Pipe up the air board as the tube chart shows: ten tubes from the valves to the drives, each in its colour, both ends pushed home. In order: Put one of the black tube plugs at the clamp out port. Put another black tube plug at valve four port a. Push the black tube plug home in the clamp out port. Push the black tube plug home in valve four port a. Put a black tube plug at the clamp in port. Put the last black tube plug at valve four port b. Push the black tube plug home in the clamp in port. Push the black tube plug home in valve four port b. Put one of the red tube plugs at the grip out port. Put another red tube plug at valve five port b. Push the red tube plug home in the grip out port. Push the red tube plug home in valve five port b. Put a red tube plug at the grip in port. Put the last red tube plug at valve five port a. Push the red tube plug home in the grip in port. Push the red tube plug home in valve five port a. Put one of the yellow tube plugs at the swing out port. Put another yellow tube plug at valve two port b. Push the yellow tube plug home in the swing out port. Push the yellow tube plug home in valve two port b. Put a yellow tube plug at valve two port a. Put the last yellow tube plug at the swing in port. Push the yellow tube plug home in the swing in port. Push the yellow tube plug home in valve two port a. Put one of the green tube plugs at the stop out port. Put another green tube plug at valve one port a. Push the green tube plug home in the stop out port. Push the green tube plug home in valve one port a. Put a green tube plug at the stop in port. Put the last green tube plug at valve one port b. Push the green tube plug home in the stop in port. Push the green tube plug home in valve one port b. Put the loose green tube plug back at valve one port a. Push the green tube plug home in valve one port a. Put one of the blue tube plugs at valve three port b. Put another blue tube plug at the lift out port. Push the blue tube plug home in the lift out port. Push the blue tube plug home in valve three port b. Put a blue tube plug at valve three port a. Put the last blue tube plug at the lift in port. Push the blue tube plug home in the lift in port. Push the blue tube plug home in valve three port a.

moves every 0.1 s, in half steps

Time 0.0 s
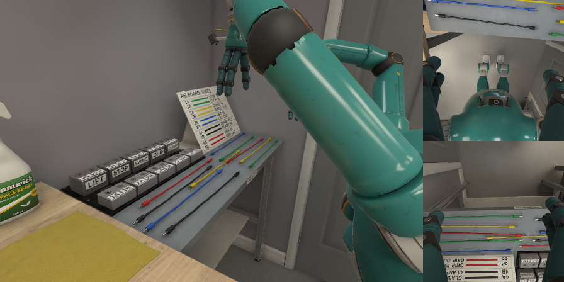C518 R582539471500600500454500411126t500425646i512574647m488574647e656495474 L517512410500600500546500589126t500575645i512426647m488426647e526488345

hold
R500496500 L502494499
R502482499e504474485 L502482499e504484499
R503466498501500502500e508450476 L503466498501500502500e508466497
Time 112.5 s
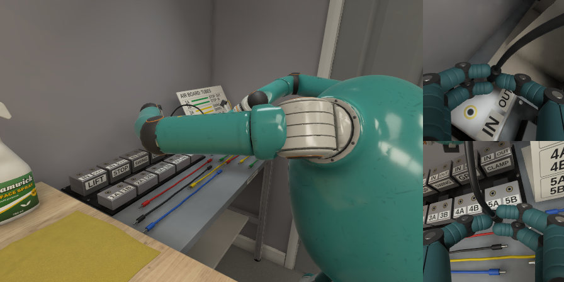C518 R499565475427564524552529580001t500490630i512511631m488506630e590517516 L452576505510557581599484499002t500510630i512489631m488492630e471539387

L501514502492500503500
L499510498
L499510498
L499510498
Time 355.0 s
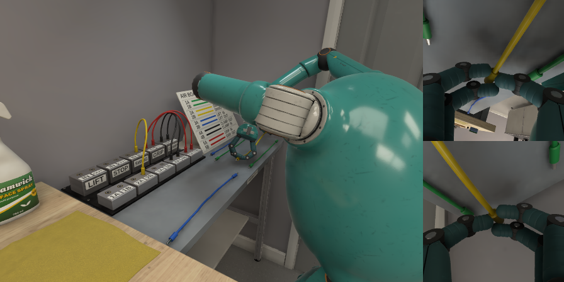C518 R576584552525586544444475579000t500491629i512511631m488504628e622491520 L530591473471586458596525485000t500510630i512489632m488499627e496516449

hold
Lt500491494i500514491m500501500
Lt500490493i500515490m500502499
Lt500489492i500516489
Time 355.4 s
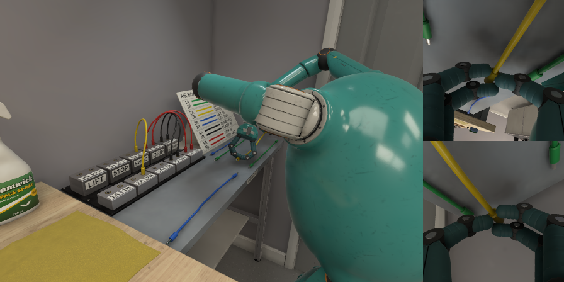C518 R576584552525586544444475579000t500491629i512511631m488505628e622491520 L530591473471586458596525485000t500510630i512489632m488499627e496516449

Rt500510493i500484489m500502502
Lt500493496i500513492m500499501
hold
hold
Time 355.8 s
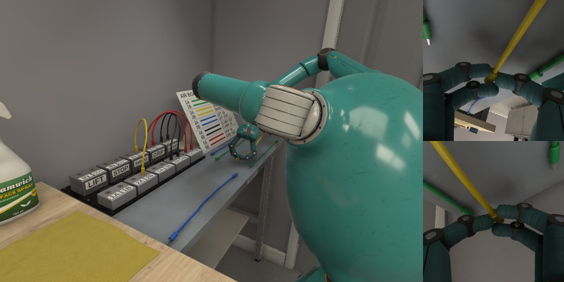C518 R576584552525586544444475579000t500491629i512511631m488505629e622491520 L530591473471586458596525485000t500510630i512489632m488499627e496516449

Lt500492495i500514491
Lt500490493i500515490m500501499
Lt500489492i500516489m500502499
R501498493499502501500 L494496494501504499500
R504496482499504501500i500483488m500502503 L486490489501508499500t500490493m500501499e487480487
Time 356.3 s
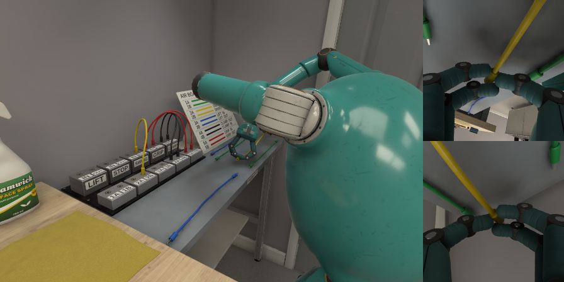C518 R576584551525586544445475580000t500491629i512511631m488505629e622491520 L530591473471586459596524484000t500510630i512489632m488500627e495516448

R505492466499508501500 L473478479503516497500t500493495i500513491m500498500e473470476
R508490449497512503500 L461470468504524496500
R510490432496518504500e497482492 L450464457506532494500m500499501
R510484421496522504500e497476489 L440454453507536493500
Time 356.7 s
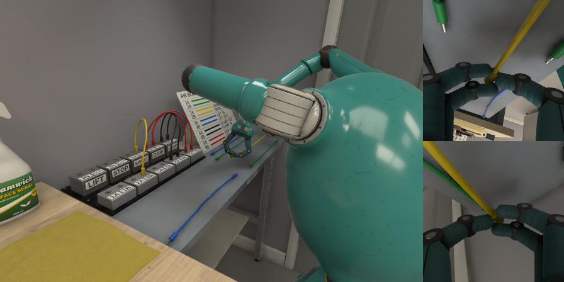C518 R578582541526588540453475585000t500491629i512511631m488504629e623488518 L522585467467589467592522468000t500510630i512490632m488498627e487509440

R513484415494524503500t500511492i500482486e497476489 L441456454507536493500t500491494i500514490m500501500
R517486413493524504500t500512491i500481486m500501502e498480490 L448464458506530494500t500489493i500515489m500502499
R519488415493524504500t500514489i500480484m500500501e497482492 L461476468503522497500t500488492i500517489m500503499
R517486416494524503500t500515489i500479484 L473482479501514499500t500486490i500518487m500503498
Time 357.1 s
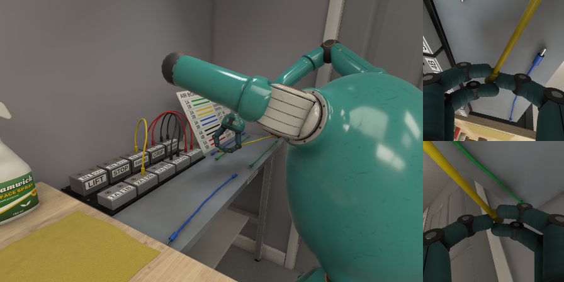C518 R580578521530590532469478592000t500491629i512511631m488504629e622483516 L511577458466592480584520449000t500510630i512490631m488500626e476502425

R513486426496522504500 L484490488500508500500t500485489i500519486m500504497
R512490436496518504500
R509492453496514501500t500514489m500501502 Lt500488492i500517489m500501499
R505494469497508500500t500511492i500481486m500504503 Lt500492495i500514491m500498501
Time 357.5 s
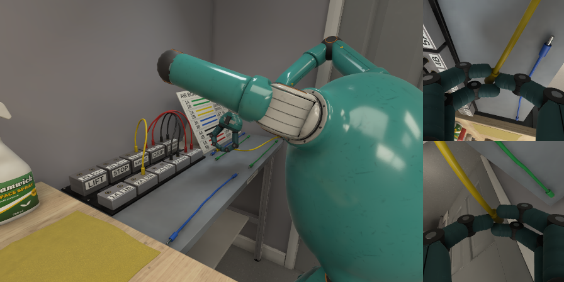C518 R583576507531591526482479596000t500491629i512511631m488504629e621480514 L509575457465592481582520446000t500510630i512490631m488500626e474501422

R501498484499504501500t500510492i500482486m500505504 Lt500493496i500513492m500497502
R500500494
Lt500491494i500514490m500500501
R500500500499500499500 Lt500489493i500516489m500502499
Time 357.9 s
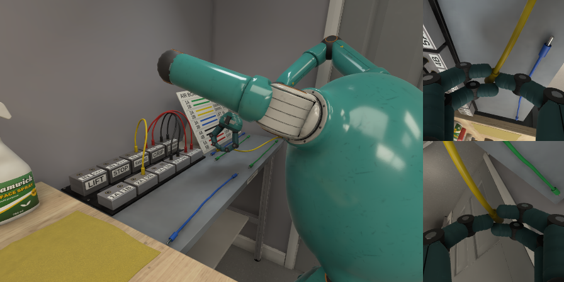C518 R583576505531592525483480596000t500491629i512512631m488504629e621480514 L509575457465592481582520446000t500510630i512490632m488499627e475501423

Lt500489492
R500500500
hold
hold
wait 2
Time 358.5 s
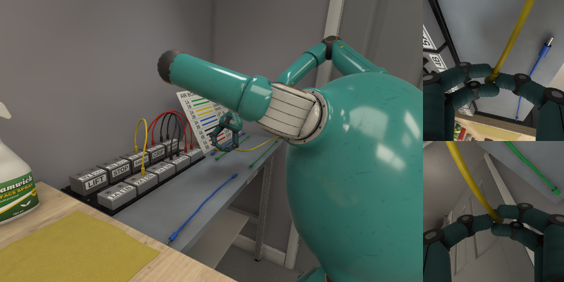C518 R583576505532592524483480597000t500491629i512512631m488504629e621480514 L509575457465592481582520446000t500510630i512490631m488500626e475501423

B500500501
Ri500481485m500506505 B501501508
B501502519
B502503531
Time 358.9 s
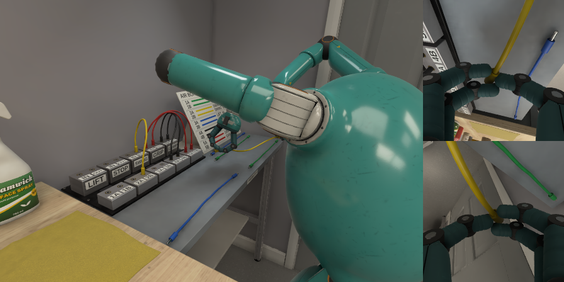C518 R579576505531592525480480596000t500491629i512512632m488504629e618480515 L507575454466592479584520450000t500510630i512490631m488500626e474501419

B503505543
B504506553
B504507561
B505508568
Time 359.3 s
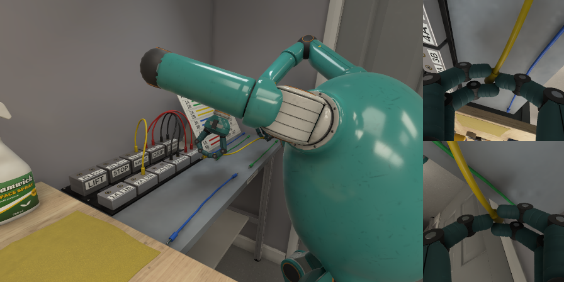C518 R559576500526592530464480591000t500491629i512512632m488504629e598480516 L496576437469592474591520464000t500510630i512490631m488500626e470501400

B505508573
B505509576
B505509578
B505509578
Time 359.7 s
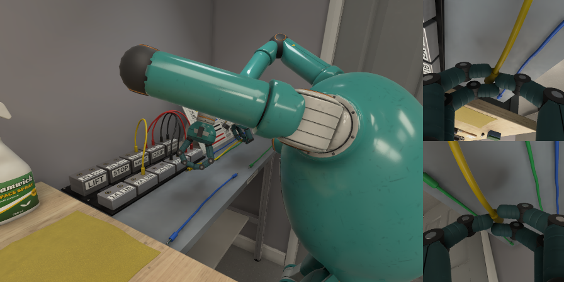C518 R533576487519592535444480581000t500491629i512512632m488504629e567480512 L486576412476592468597520486000t500510630i512490631m488500626e469501370

B505508575
B505508570
B505507564
B504506557
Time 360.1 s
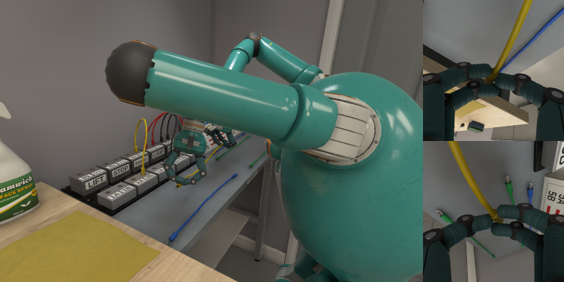C518 R515576473512592538430480569000t500491629i512512632m488504629e540480503 L483576391483592464598520504000t500510630i512490631m488500626e474501343

B503505548
B503504537
B502503526
B501502514
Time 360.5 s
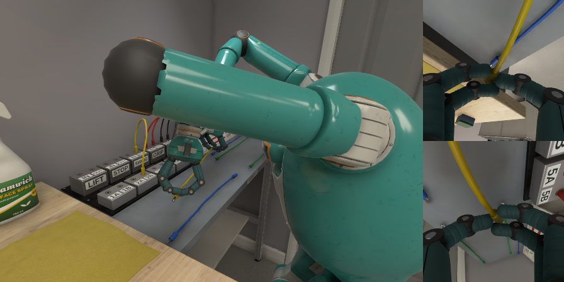C518 R504576462507592540422480560000t500491629i512512632m488504629e527480495 L483576377487592462597520516000t500510630i512490631m488500626e480501328

hold
hold
hold
Lt500490494m500501500
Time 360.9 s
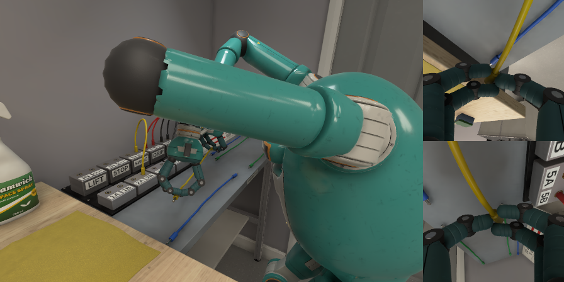C518 R504576462507592539422480560000t500491629i512512632m488504629e526480494 L483575377487592462597520516000t500510630i512490631m488500626e480501328

Lt500492495i500514490m500499501
Li500515489
Lt500490493i500516488m500501499
Lt500489493i500517488
hold
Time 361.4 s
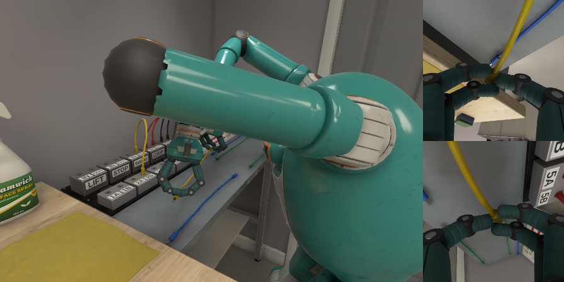C518 R504576462507592539422480560000t500491629i512512632m488504629e526480494 L483575376487592462597520516000t500510630i512490631m488500626e480501328

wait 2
Lt500491494i500516489m500500501
R498500498500502502500 L496494504504500500500t500493496i500513491m500498501
R496498496498506506500 L489484511508500500500t500492495i500514490m500499501
R494496494497514512500 L477470519516500499500t500490494i500516489m500501500
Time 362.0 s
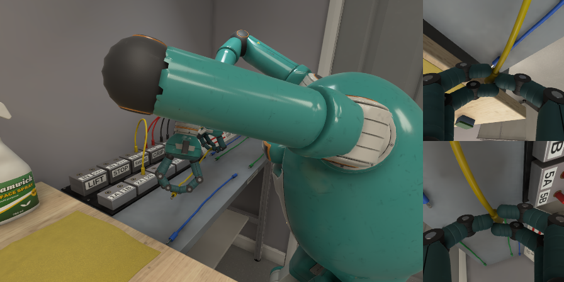C518 R503575461505592539425478562000t500491629i512512632m488504629e526480494 L481573378487593466597519517000t500510630i512490631m488499627e481500327

R489494491495522520500 L466454530526498497500t500489493i500517488m500502499
R485494485494530528500 L454436543536498496500
R483492483492536532500 L443424551544498496500
R481492481490540535500 L437418555550498495500
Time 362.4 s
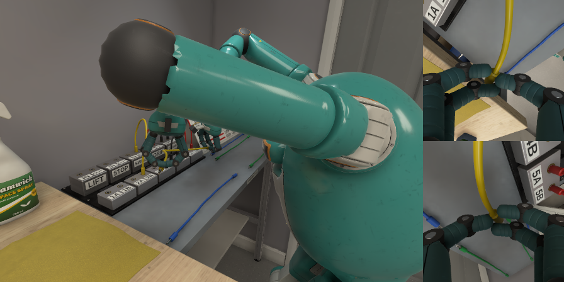C518 R500574458495594534448468579000t500491629i512512632m488504629e528478495 L470559388491599493597511523000t500510630i512490631m488500626e484497319

R481492481490540537500t500511492i500480484e506486492 L435416558550498495500t500488492i500517487
R479492481490540537500t500513491i500479483m500504504e503484486 L435416560550498497500t500487491i500518486m500503498
R481492481490540537500t500514489i500478481m500502503e501484482 L435416560550498497500t500485489i500520485m500504497
R481492481492540536500t500514490m500503503 L433424560550498495500t500484489
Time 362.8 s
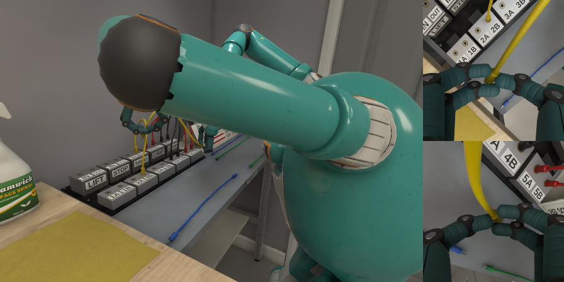C518 R495572454479592532484465592000t500491629i512512631m488505630e528475492 L456541402493595530596499527000t500510630i512490631m488501626e485497315

R481494481492540536500t500511492i500480483m500505504 L429438564550498495500m500504497
R479492479490540537500t500513491i500479483m500504504 L424454570550498497500e485524521
R479492479490540537500t500514489i500478481m500502503 L420468574550498497500
R481492479490542537500t500515488i500477480 L420484574548498495500
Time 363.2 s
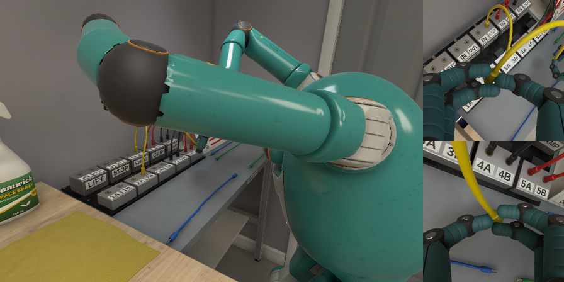C518 R491570450465587535521471593000t500491629i512512631m488505630e526474487 L439531418495579562596486525000t500510630i512489631m488501626e482502320

R481494481490542537500 L426500570546498496500
R479494481492540536500i500478481e481498453 L437518559538498498500
R479494479492540536500e481498445 L452536545528498498500
R479492477492540536500 L471550528518498499500
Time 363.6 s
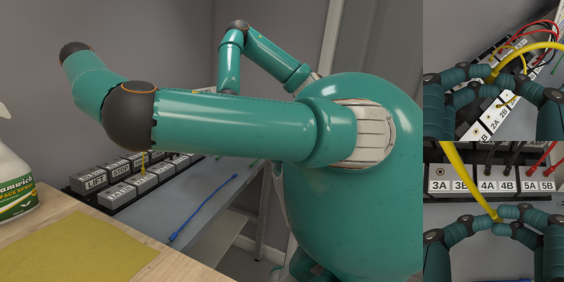C518 R486569446454578542554487583000t500491629i512512631m488505630e522474477 L427536430496561579595478521000t500510630i512489631m488501626e478514329

R481494479490540537500t500514490m500503503 L489566513t500486490i500520485m500503498
R479492479490542537500t500510493i500481485m500506504 L496568504t500488492i500518486m500502499
R479492479490542537500 L500576502t500491495i500516489m500499501
R479494479492540536500 L500576502t500494496i500514490m500497501
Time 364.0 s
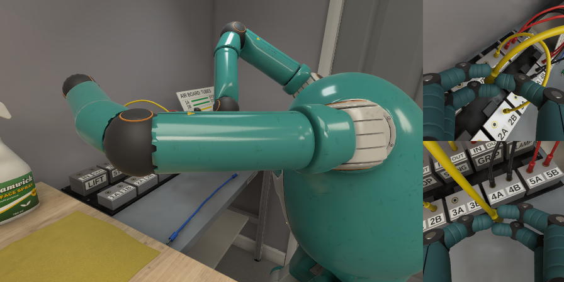C518 R481567442449568552578510562000t500491630i512512631m488505630e518477467 L426551431496560580595478521000t500510630i512490631m488500626e478523329

R479494479492540536500 L500576502
R479494481492538534500e487516447 L500570506t500492495i500515489m500499500e502530502
R481494483494532530500e491512452 L499560514t500490494i500516488m500501500
R485496487495526524500 L500544528t500489493i500517488
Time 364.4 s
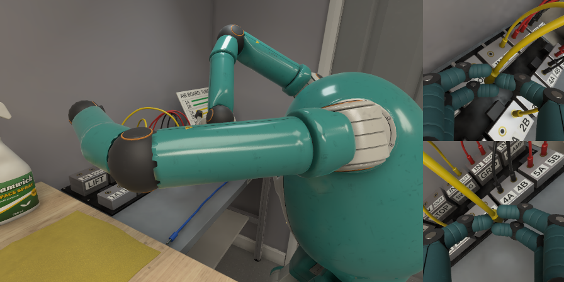C518 R477565438450559563586532539000t500491630i512512631m488505630e515480456 L426565433496560580595478521000t500510630i512490631m488500626e478530330

R492498492495518516500 L498532542
R494498496497510510500 L497522554500498500500i500517487
L497512562
L499506560
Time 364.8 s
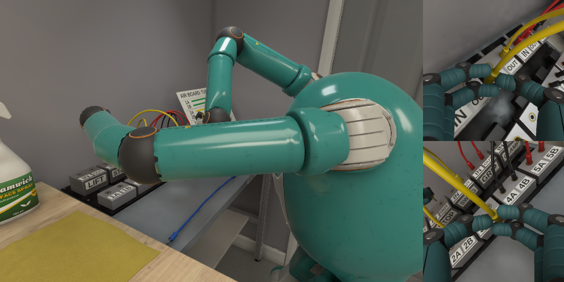C518 R476565437450557565587538532000t500491630i512512631m488505630e514482453 L425569443496560580595478522000t500510630i512490631m488500626e477533340

L499504552
L498504540
L498502528
L499500516
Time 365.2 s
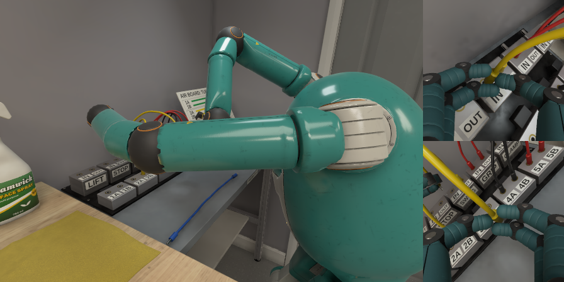C518 R476565437450557565587538532000t500491630i512512631m488505630e514482453 L425570453496560580595478522000t500510630i512490631m488500626e477533350

hold
hold
hold
L498504500506500498500
L498510502512500495500
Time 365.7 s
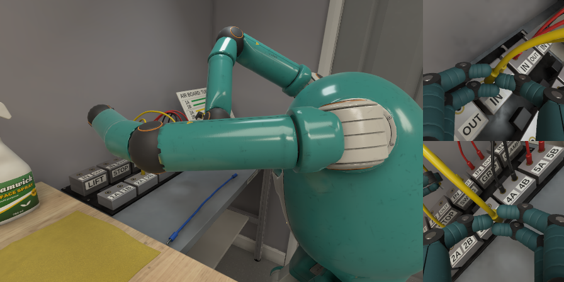C518 R476565437450557565587538532000t500491630i512512631m488505630e514482453 L425570453496558581595477522000t500510630i512490631m488500626e478534351

L498516502520500493500
L498516502526500493500
L498518502522500493500m500502499
L498512502516500495500m500501499
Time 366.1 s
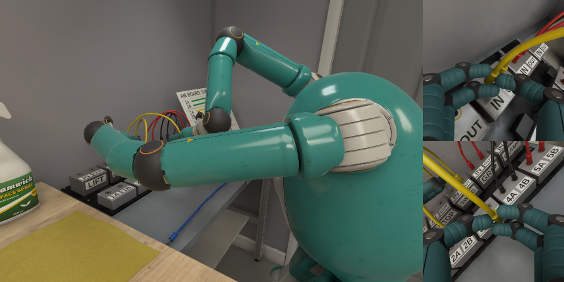C518 R476565437450557565587538532000t500491630i512512631m488505630e514482453 L424573454498546589594469517000t500510630i512490631m488500626e479543350

R500500500
Lt500491494i500516488m500499500
L500500500502500500500t500494497i500514491m500498502
Lt500492496i500515490
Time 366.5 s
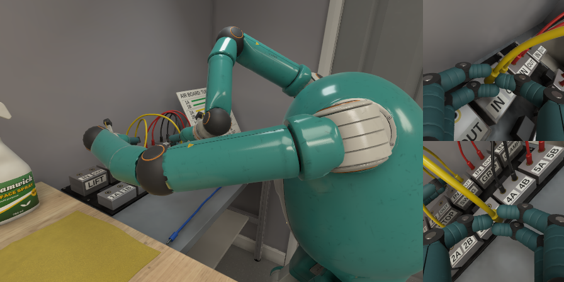C518 R476565437450557565587538532000t500491630i512512631m488505630e514482453 L424574454499542591593468516000t500510630i512490631m488500626e480545351

Lt500491494i500516488m500500501
L500498500t500489493i500517487m500501499
L500500500498500500500
L500504500496500500500
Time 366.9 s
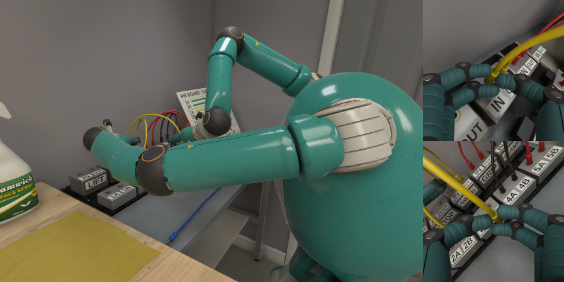C518 R476565437450557565587538532000t500491630i512512631m488505630e514482453 L424574454499542591593468516000t500510630i512490631m488500626e480545351

L500508502494500498500
L500512502
L500512502498500500500
L500514500498500500500
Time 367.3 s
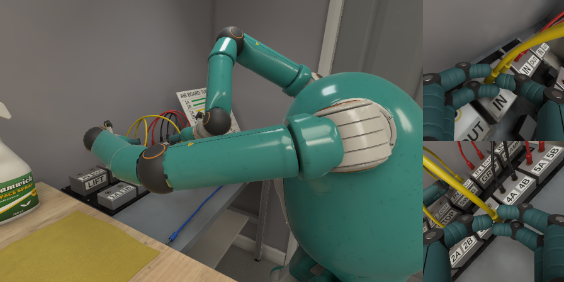C518 R476565437450557565587538532000t500491630i512512631m488505630e514482453 L424576454499545589593467517000t500510630i512490631m488500626e480545352

L500512500
L500512500t500491494i500516488m500500501
L500514498t500493496i500514490m500499501
L500516498t500491494i500516488
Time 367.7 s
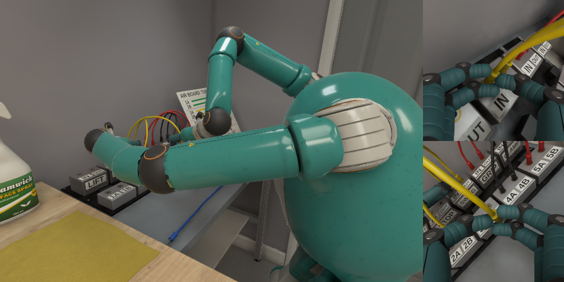C518 R476565437450557565587538532000t500491630i512512631m488505630e514482453 L425578455499545589593468517000t500510630i512490631m488500626e480545353

Lt500489493i500517487m500501499
L500510500t500487492i500518487m500502499
Lt500486490i500519485m500503498
Lt500484489i500520484m500504497
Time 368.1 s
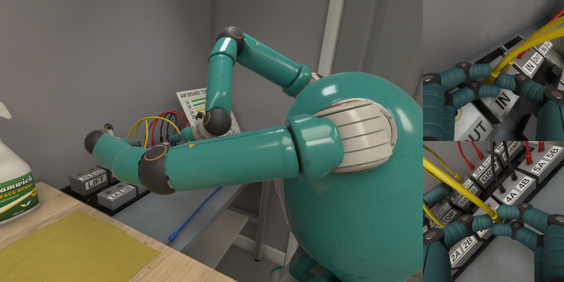C518 R476565437450557565587538532000t500491630i512512631m488505630e514482453 L425578454499545589593468517000t500510630i512490631m488501626e480546353

Lm500504498
Lm500503498
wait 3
L500512498
L500514498
L500516498
hold
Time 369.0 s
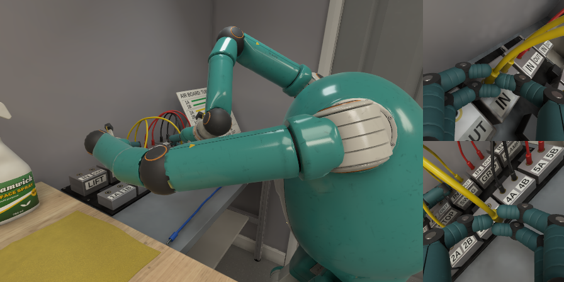C518 R476565437450557565587538532000t500491630i512512631m488505630e514482453 L424578454499545589593468517000t500510630i512490631m488501626e480546353

L500518498
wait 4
L500514498t500492495i500512493m500501500
L500510498t500500501i500501500m500499500
L500508498498500500500t500502500i500499500m500498500
L500506498496502504500t500503500i500497500m500497500
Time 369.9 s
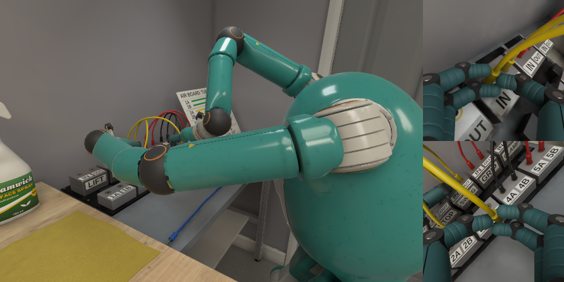C518 R476565437450557565587538532000t500491630i512512631m488505630e514482453 L424579454499546589594469517000t500512630i512489631m488501625e480545353

L498500500489510517500t500504500i500496500m500495501
L498494500480516531500t500507501i500493500m500486503
R500500500 L500488502474524541500i500496500m500485504
L500490502472528546500t500503499
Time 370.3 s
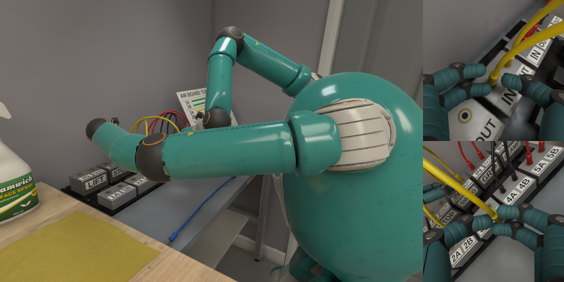C518 R476565437450557565587538532000t500491630i512512631m488505630e514482453 L424577454498559581600495506015t500518630i512483631m488488628e479540354

L502494506474532545500t500500499i500500499m500494502
L502498508478534545500
L500500506484530537500t500499500m500499502
L502502504487522525500t500494500i500504500m500503501
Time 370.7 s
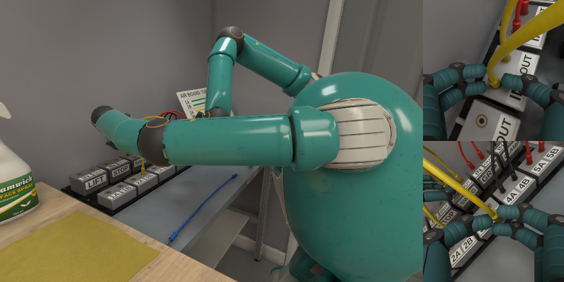C518 R476565437450557565587538532000t500491630i512512631m488505630e514482453 L424577455497569572596523482016t500517629i512484630m488485630e479534359

L502500502493510512500i500505500m500504501
L502502500498502504500t500495500m500505500
Lt500497500i500505500m500505500
Lt500502500i500505500m500502500
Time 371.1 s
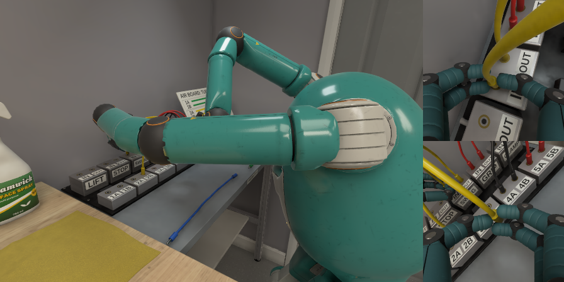C518 R476565437450557565587538532000t500491630i512512631m488505630e514482453 L425577455496570571594527479006t500512630i512489631m488489631e479533360

Li500505500m500500499
Li500505500
Li500505500
Li500505500
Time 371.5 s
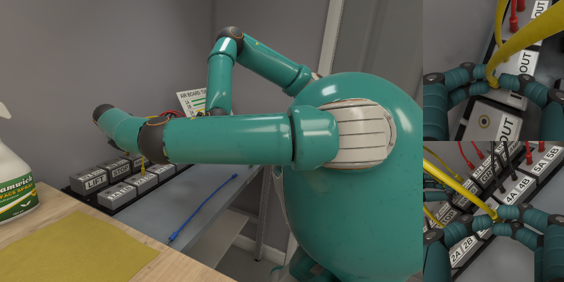C518 R476565437450557565587538532000t500491630i512512631m488505630e514482453 L425577455496570571594526479006t500514629i512495631m488489630e479533360

Li500505500
Lt500496498i500503498m500502499
Lt500488494i500507494m500508496
Lt500482489i500512491m500514493
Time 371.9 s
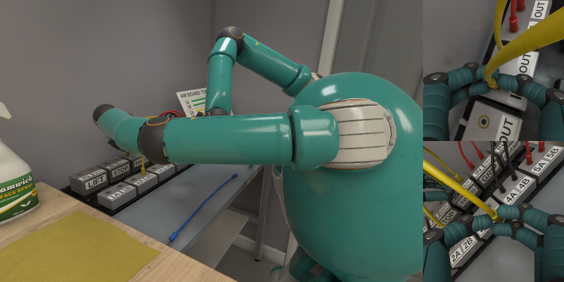C518 R476565437450557565587538532000t500491630i512512631m488505630e514482453 L425577455496570571594526479000t500511628i512499629m488489630e479533360

hold
Lm500515492
Lt500485490i500508495
hold
Lm500516492
Lt500483488i500510493m500518490
